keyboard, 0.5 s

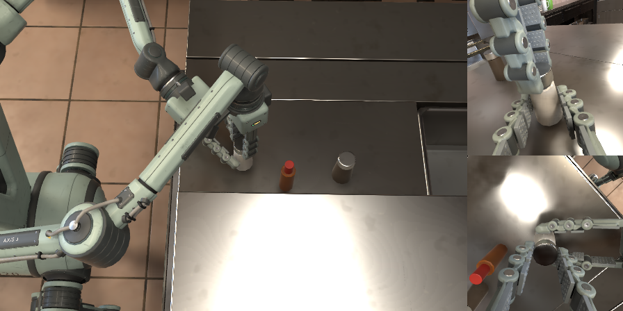R 14 1086 560, 0 100 0, -50 0 87, 32. L 7 1137 565, 70 30 -65, -68 0 -74, 35. Camera 1182, 0 90 44, 100 0 0

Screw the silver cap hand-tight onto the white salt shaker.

R> f1 e47 x32 L> x10
